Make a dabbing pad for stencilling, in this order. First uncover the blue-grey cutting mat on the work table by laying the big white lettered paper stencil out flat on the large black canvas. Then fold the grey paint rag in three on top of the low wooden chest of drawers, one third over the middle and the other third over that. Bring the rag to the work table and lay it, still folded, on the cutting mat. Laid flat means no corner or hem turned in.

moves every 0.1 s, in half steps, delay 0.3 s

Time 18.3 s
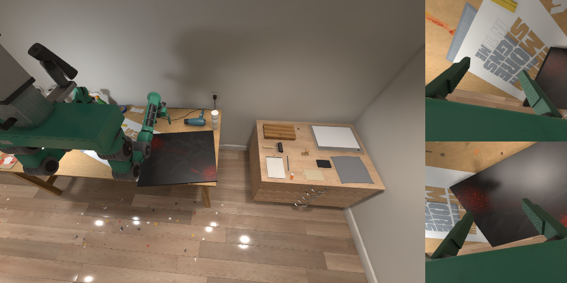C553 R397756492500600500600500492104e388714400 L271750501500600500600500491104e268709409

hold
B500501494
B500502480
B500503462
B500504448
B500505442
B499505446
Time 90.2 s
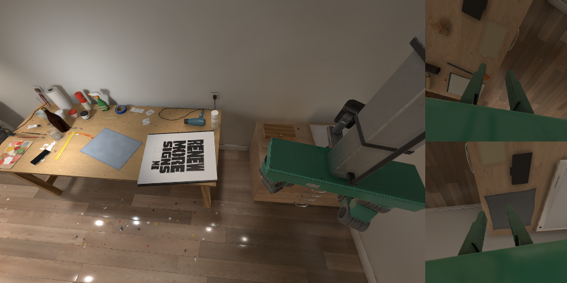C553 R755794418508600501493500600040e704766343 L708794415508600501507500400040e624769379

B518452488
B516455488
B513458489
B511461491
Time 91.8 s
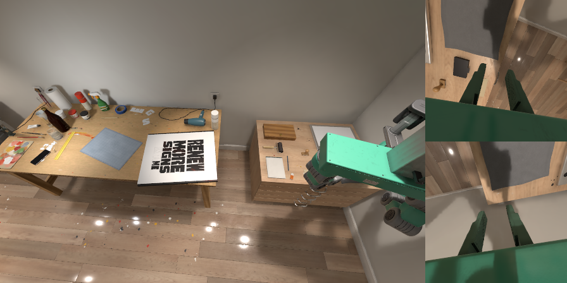C553 R822794406508600500503500600040e764766336 L775794408507600500497500400040e689769380

hold
R500504500 L500504500
R500514500e500514500 L500514500e500514500
R500528500e500530500 L500528500e500530500
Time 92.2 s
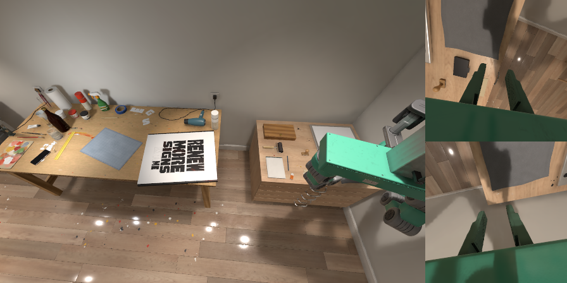C553 R821794406508600500503500600040e764766336 L775794408507600500497500400040e689769380

R500542500e500542500 L500544500e500542500
R500554500e499550498 L500554500e497548499
R500558500e499552498 L500556500e497552499
R500556500e499552498 L499554498e498552501
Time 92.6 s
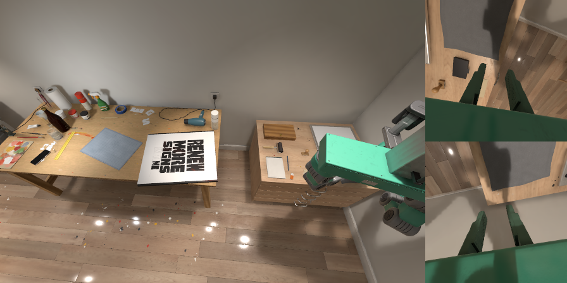C553 R822797406508600500503500600040e764769336 L775796408508600500497500400040e689772380

R500546500e500548500 L500546500e500548500
R500546500e500548500 L500548500e500548500
R500544500e500546500 L500546500e500548500
R500546500e500546500 L500548500e500548500
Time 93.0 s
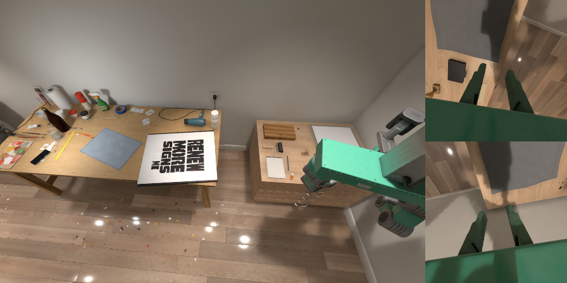C553 R821808406508600500503500600040e764779336 L775807408507600500497500400040e688782379

R500546500e500546500 L500544500e500546500
R500548500e500548500 L500546500e500546500
R500546500e500546500 L500546500e500546500
R500540500e501542502 L500542500e500544500
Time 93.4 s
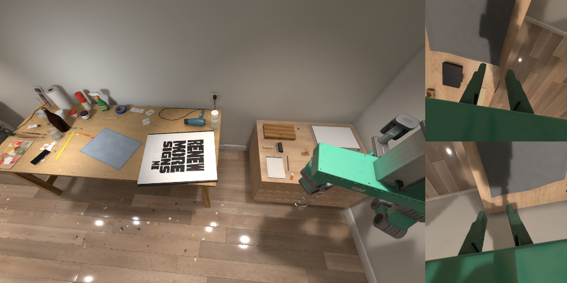C553 R821817406508600500503500600040e764789336 L775817408508600500497500400040e688792379

R500530500e501536502 L500530500e503536501
R500514500e501520502 L500514500e503520501
hold
hold
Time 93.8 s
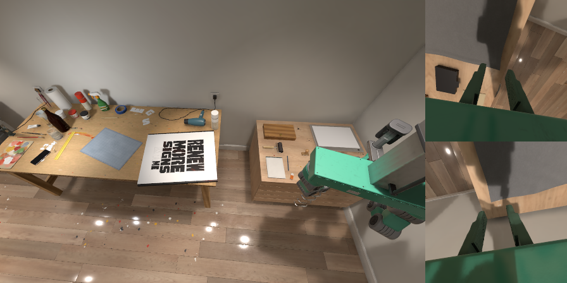C553 R821826406508600500503500600040e764798336 L775826408507600500497500400040e688801379

L500502500
hold
hold
R499536498e493512490 L499536498e500502500
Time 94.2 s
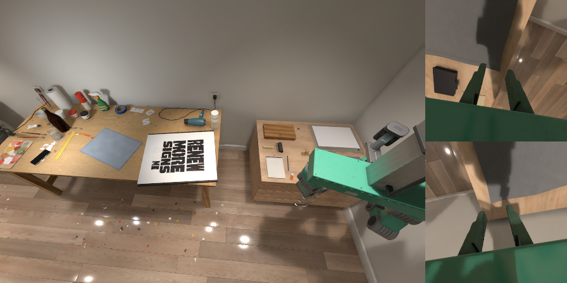C553 R822828406508600500503500600040e764800336 L775828408508600500497500400040e689803380

R496574495e493510490 L496572495e482536493
R494596492e489506485 L492596492e475548489
R492592491 L492592492
R496576495 L498578495
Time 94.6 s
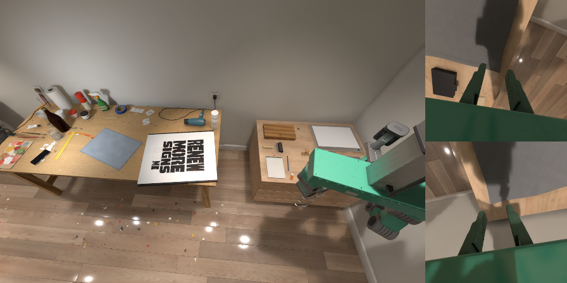C553 R822832406508600500503500600040e764801336 L775832408507600500497500400040e688804379

R499562498 L499562498
R502546499 L502544499
R500534500500500500492 L500534500500500500492
R500520500 L500520500
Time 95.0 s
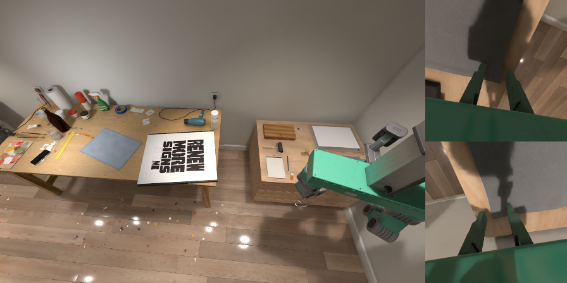C553 R820849405507600500503500600040e760805331 L774849406507600500497500400040e684812378

R500510500500500500484 L500510500500500500490
L499510498
R498510496500500500478
L498510495497500499490
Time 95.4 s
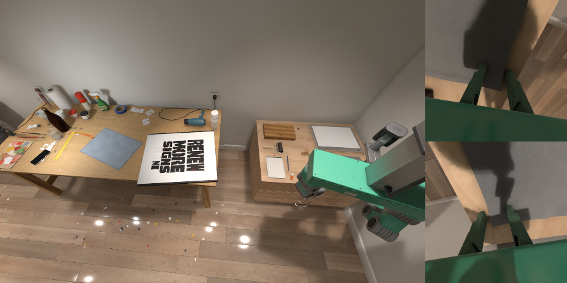C553 R821854405508600500503500600039e760807330 L774854406507600500497501400039e682813377

R499508494498500501490 L498510495498500501490
R500506496498500501492 L496510495498500501490
R501506497498500501493 L497508497498500501490
R498506496500500500495 L497508497498500501492
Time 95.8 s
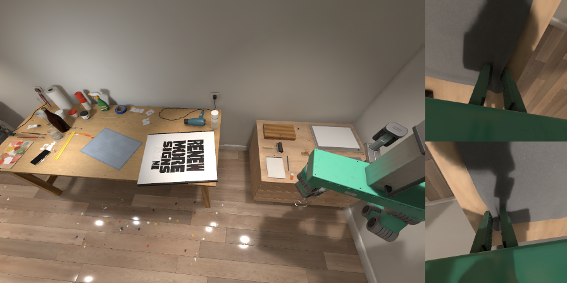C553 R821855405508600501503499600014e759808330 L774855407508600500497501400022e682814377

R498506496 L498508496498500501495
hold
hold
hold
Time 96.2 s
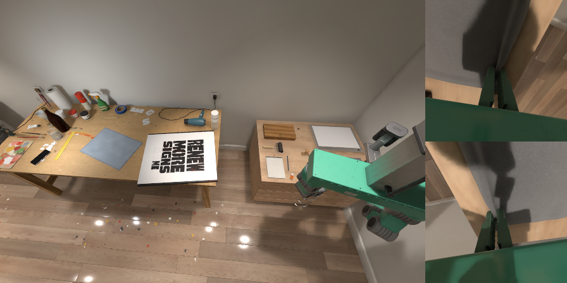C553 R821856405507600501503499600007e760808330 L774856407508600500497500400008e682814377

R498500475 L496500476
R497492453 L496492456
R497482444 L496482445
R499470457 L496472456
R502454495 L501456493
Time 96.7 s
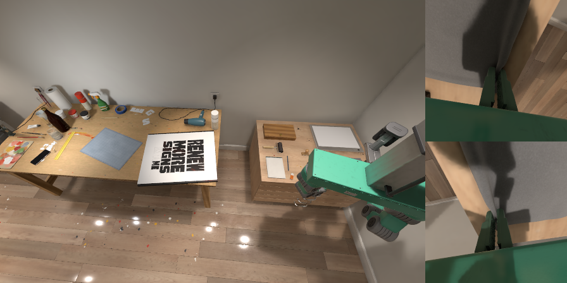C553 R821855403507600501503499600007e759808329 L774855405508600500497500400008e682814377

R502444530 L503444531
R504446559 L504446559
R503462571 L503462571
R501488576 L502488574
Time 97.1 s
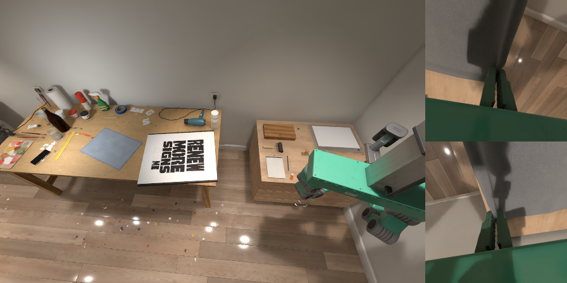C553 R820849397507600500503499600007e756807325 L774849398508600500497500400007e681814374

R500510574 L500510574
R500530565500500500500 L500532565
R502542554 L500542555
R502550534 L500548535
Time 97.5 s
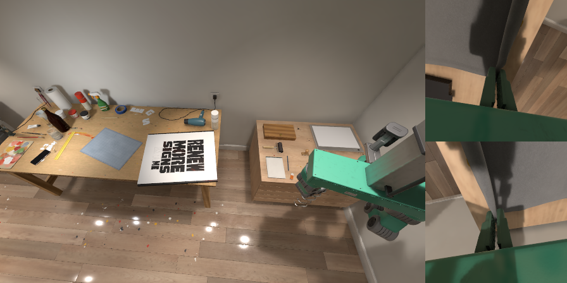C553 R821843411507600500503500600007e763803335 L774843413507600499497500400007e686809380

R500548520500500500508 L500548520502500499509
R499532507 L499532507
R499508503502500499523 L499508503500500500524
R500496500 L500494500
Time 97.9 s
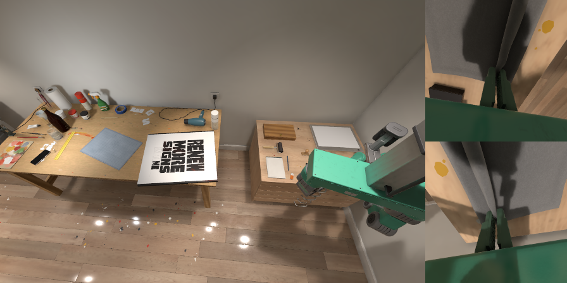C553 R821851421507600499503500600007e766805342 L775851422507600499497500400007e686809384

R500496500 L500494500
R500496500
R500494500500500500509 L500494500502500499506
R501472506 L501472506
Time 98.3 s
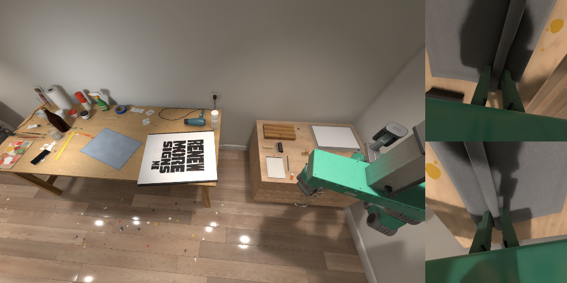C553 R821853421507600500503500600022e766806343 L774853423507600500497500400026e686810384

R500448515500500500506 L502446514500500500505
R502434530 L503434531
R503436547 L503436547
R503454571 L502456569
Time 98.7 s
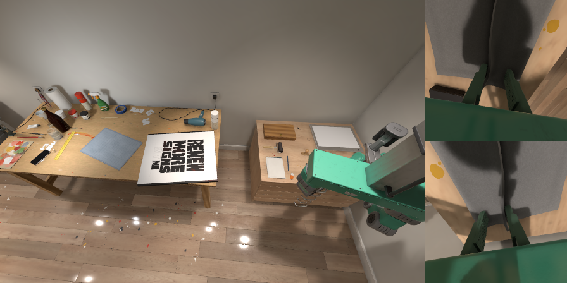C553 R821850422507600500503500600037e767805343 L774849423508600500497500400038e686809384

R501470591 L500472590
R501484602 L501482602
R502484600 L502482600
R501490563 L503488562
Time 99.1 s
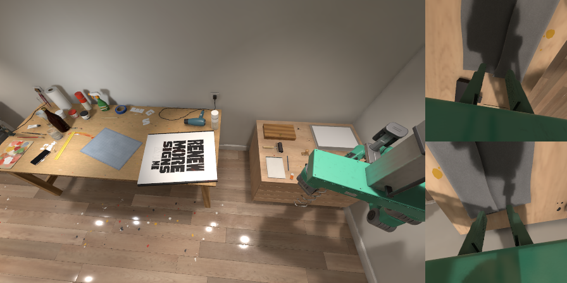C553 R821839433507600500503500600040e770799351 L775839434507600500497500400040e690803389

R500496524 L501498522
hold
hold
L500500500
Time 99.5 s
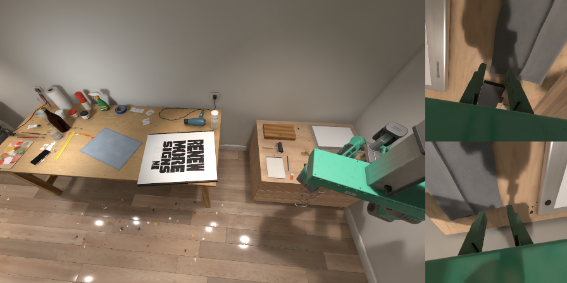C553 R822835450507600500503500600040e775792366 L776835451507600500497500400040e695795399

hold
R502498504
R501500502 L498500501
hold
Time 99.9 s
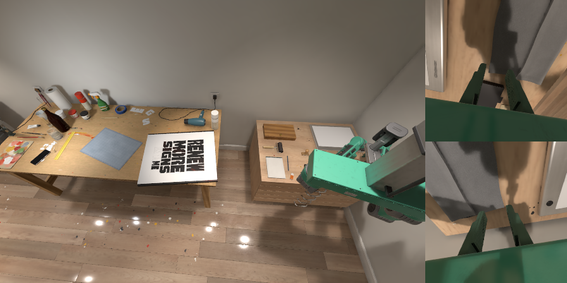C553 R822836448507600500503500600040e775792366 L775836450507600500497500400040e694795399

hold
hold
hold
hold
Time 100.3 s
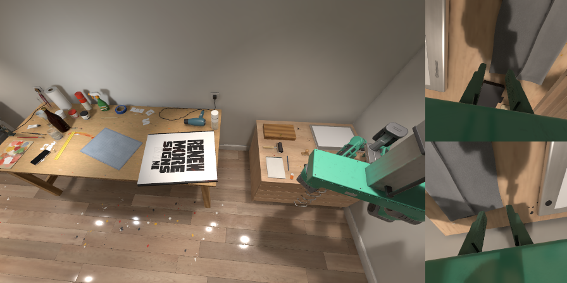C553 R822836449507600500503500600040e775792366 L775836450507600500497500400040e694795399

R500538504e499504498 L499538503
R500572511500498500500e498518501 L501572506500498500500e496512500
R499586507e498524501 L498586505e491518495
R501566506 L502564504
R502552504 L502552504
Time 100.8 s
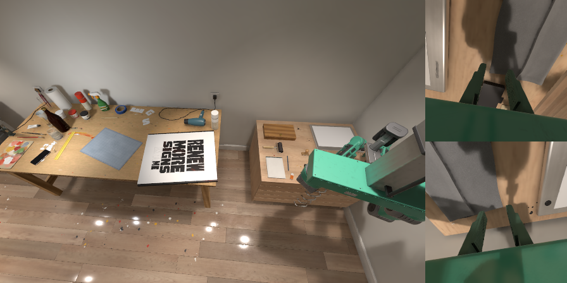C553 R822838449508600500503500600040e775792366 L775838451507600500497500400040e694796399

R501536502500500500492 L503534501501500497492
R501520502 L500520500
R500510500500500500484 L500510500500500500484
R499510498 L498510501
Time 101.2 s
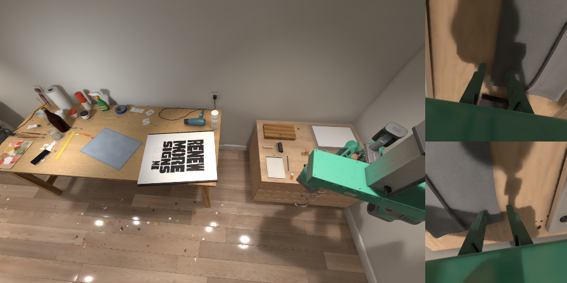C553 R822853451507600500502500600040e775796366 L775852451507600500498500400040e693799398

R499510498500500500476 L498508501500500500484
L498506501
R497508499502498499490 L498506501500500500491
R498506501502498499491
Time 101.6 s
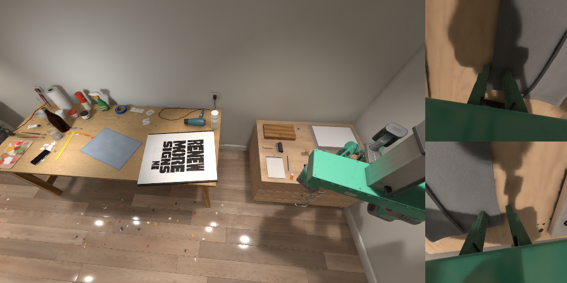C553 R822855451507600499502500600035e775796367 L776855451507600500498500400024e693799398

R500506500500500500492 L498506501500500500494
R500508500500500500492 L498506501500500500495
R499508498500500500492
hold
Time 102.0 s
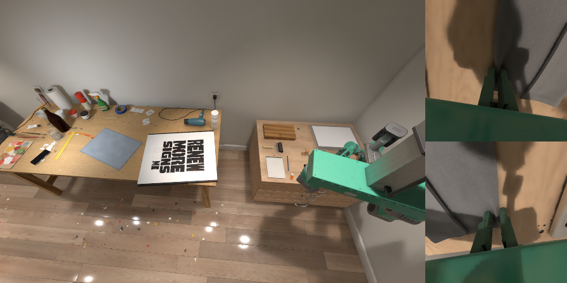C553 R822855451508600500501500600016e775797366 L776855452508600499498500400010e693799398

hold
hold
R499508498500500500493 L497504499501500502490
hold
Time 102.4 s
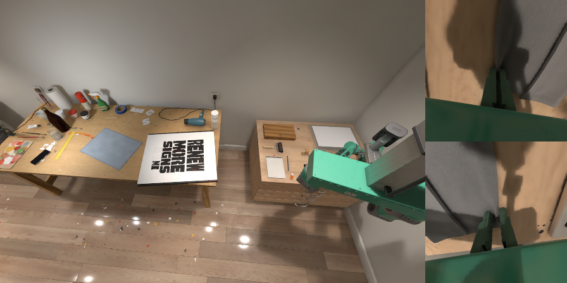C553 R822855451508600500502500600016e775797366 L776856452508600499498500400005e693799398

hold
R498474490 L498474490
R498444477 L498444477
R499428459 L500428456
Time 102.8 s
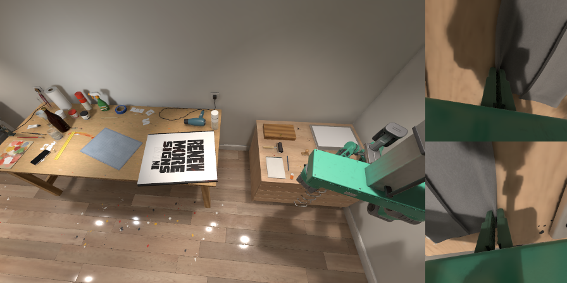C553 R822856451508600500502500600007e775797366 L776856452507600500498500400004e693799398

R499442439 L499440439500500500500
R499464422 L499464422
R499488413 L497488414
R498516416 L498518416
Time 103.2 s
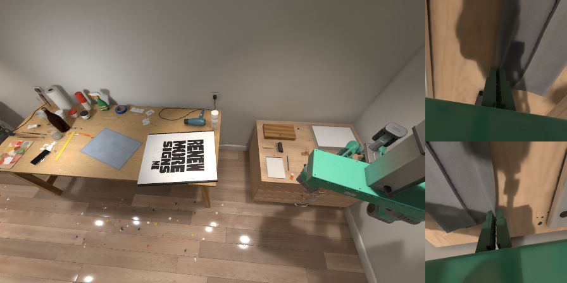C553 R822847447508600500502499600005e774796363 L775847448508600500498500400004e692800396

R498536426 L499536428
R501550447 L500552450
R499550468498500501510 L500550470500500500511
R501532487 L499532487
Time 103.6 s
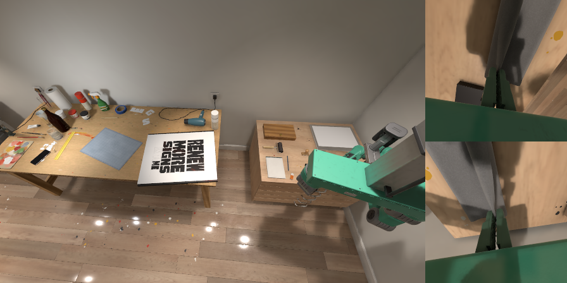C553 R822844431508600501502499600005e770800351 L775843432508600500498500400004e689805389

R500508496500500500525 L501508497500500500526
R501494502 L501496502
R500494500 L500494500
hold
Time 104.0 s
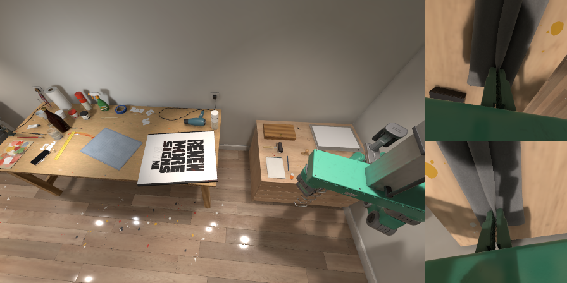C553 R821853423507600500501500600005e767805344 L775853424507600500498500400004e687809384

R499494498500500500519 L499494498500500500518
R499468492 L501468493
R501440487500502500506 L501440487500498500505
R503432488501514502500 L499430487500488500500
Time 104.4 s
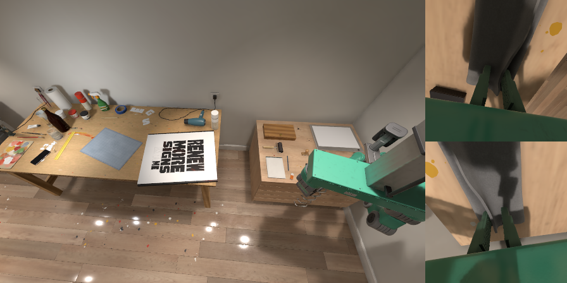C553 R822852423507600500502500600026e767805344 L775852424507600500498500400028e687809385

R507444490499526503500 L495442493498474501500
R506460499500534504500 L494460501496466502500
R507472506500538504503 L492472506496460502503
R507480506500540504500 L492480506497460503500
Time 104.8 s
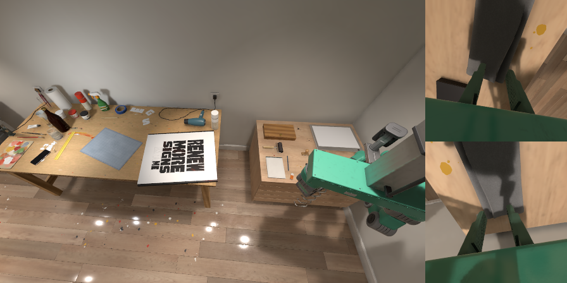C553 R822842421507600500505499600041e767802344 L775842422507600500501500400041e688807384

R509482505502542504500 L492480506499460503500
R509482505502542504500 L492482506499460503500
R509484505500540504503 L492484506498458501503
R507482506500540504500 L492482506496460502500
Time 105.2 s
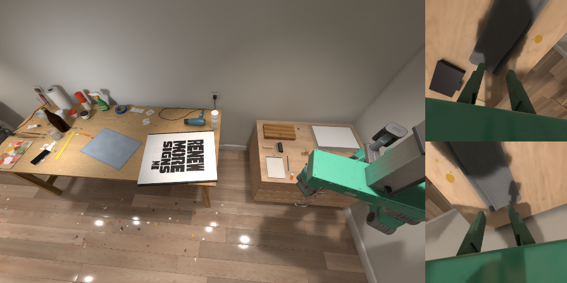C553 R823836422504600499530500595044e770799347 L773836423506600500527499404044e688805385

R507482506502540504500 L492482508497460503500
R508480508502540504500 L492482508497460503500
R508482508502540504503e511482510 L493482505498460501503
R508482508500540504500 L492482506498460501500
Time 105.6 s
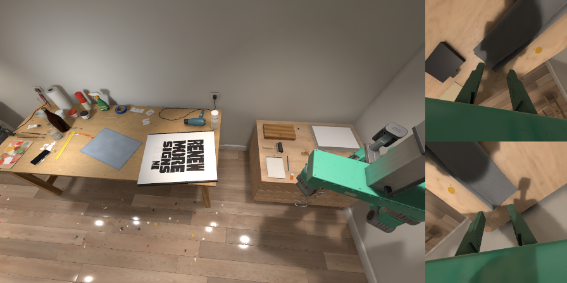C553 R825832423501600499556501583047e772798349 L771832424505600501553498415047e689804386

R507482506502538504500 L492482506499462503500
R505490502501526502500 L495490504499474503500
R503494501
hold
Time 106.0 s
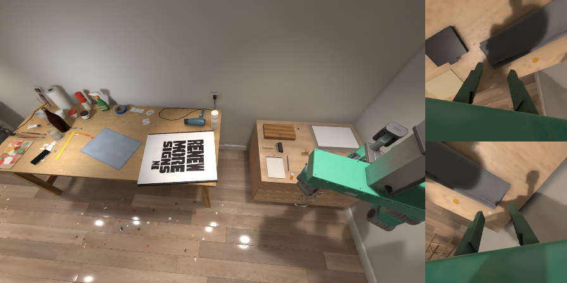C553 R826828424498600500577502564050e775795351 L770828425504600500574497433050e689802387

hold
L498500501
hold
hold
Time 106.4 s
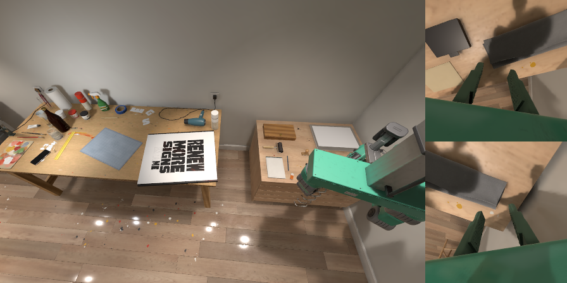C553 R827827424497600500584502555050e776794352 L769827425503600500582498442050e690801387

R498502496
hold
hold
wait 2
R500502500499510503500 L500500500500540500500
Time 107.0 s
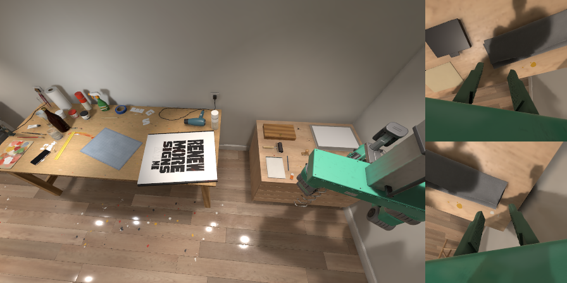C553 R827827424497600500584502555050e775795352 L769827426503600500582498442050e690801387

R499504503499520503500 L500500500502582499500
R499506503498526501500 L500500500504604498500
R500506504498524501500 L500500500504604500500
R501506502498522501500 L500500500503606501500
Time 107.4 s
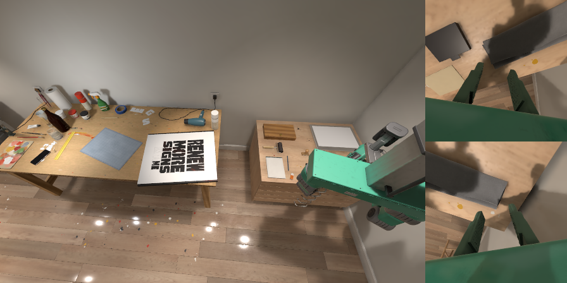C553 R827827424496600500586503551050e775795352 L769827426503600500571498429050e690801387

R502504504500520500500 L500500500503606501500
R501504502500520500500 L500498500502606499500
R499506503501520502500 L500500500504604498500
R499506503499520503500 L500500500504606498500
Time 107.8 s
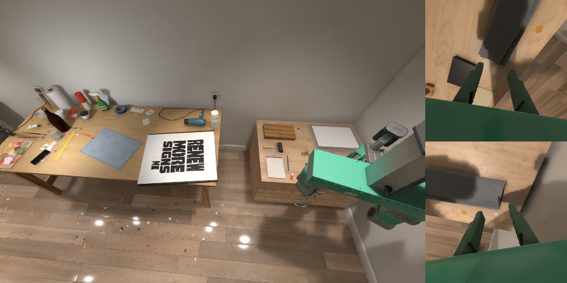C553 R827829425496600499593504537050e776796353 L769827426503600500505500400050e689799387

R501504502499520503500 L500500500504604500500
R502504504498522501500 L500500500503604501500
R502506504500522500500 L500500500503606501500
R500506504500524500500 L500500500502606499500
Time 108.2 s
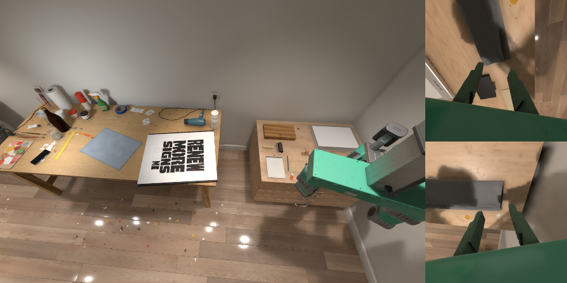C553 R827830425495600500597505523050e777797353 L769827426503600500437502422050e688796386

R499512503499524503500 L498506501504598498500
R501536502500516504500 L496540506504564494500
R503562501501506506500 L493576514502528490500
R504578498500502509500 L489598516499506487500
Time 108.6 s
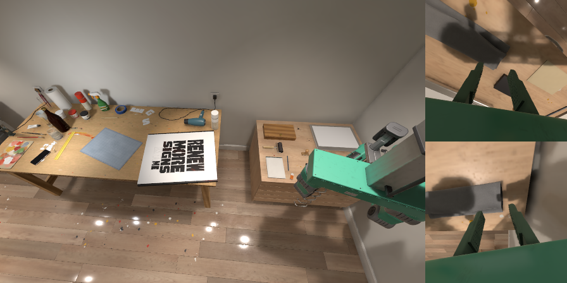C553 R827831426494600500600505507050e777799354 L769827425503600499401503484050e687793386

R501572497500500509500 L490588513499500487500
R502560499 L495570509
R503548501 L500552504
R501536502 L503538501
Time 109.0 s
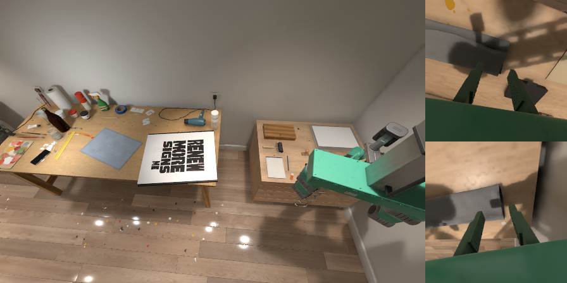C553 R827843426489599500599511502050e778804354 L768841428510600499401510505050e682800385

R500532500502500499492 L500534500500498500492
R500522500 L500522500
R499512498500500500484 L500510500500500500483
R497508499 L500508500
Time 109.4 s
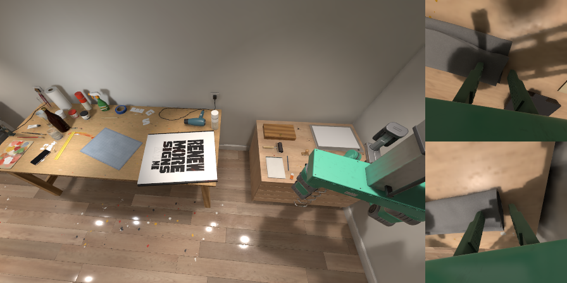C553 R827852426488599500599512503050e778808353 L768852429512599499401512504050e679806384

R497508499500500500476 L500508500500500500477
R497508499 L497510499
R501508497499500498479 L497508497501500502490
R501508497 L499508498501500502490
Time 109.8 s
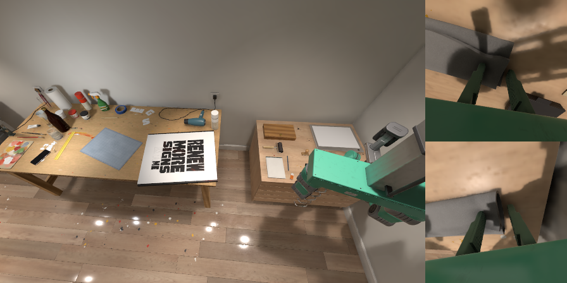C553 R827854426487599501599513503041e778809353 L768853429512599499401512504039e679806384

R501508497499500498490 L499508498499500503490
L497508497499500503490
R501508497499500498493 L497508499499500503492
R500508496499500498494 L499510498500500500493
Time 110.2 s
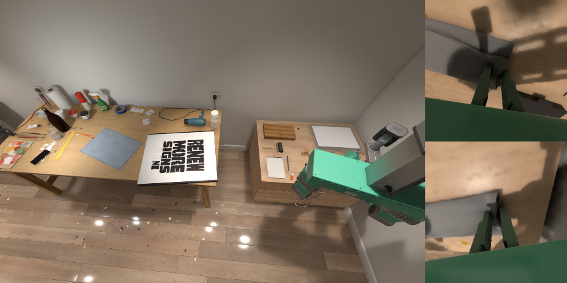C553 R827854427487599501599513503016e777810353 L769854429513599500401513504018e679807384

R500508496499500498495 L497510499501500502494
L495510498499500503495
R500508496 L495508498499500503495
Re498468496 L493508499499500503495e495466498
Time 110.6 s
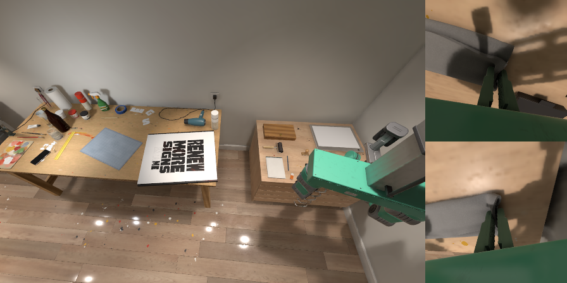C553 R826855427488599501599512503008e777810352 L769854429513599500401513504010e679807384

Re496468495 Le492466497
hold
hold
hold
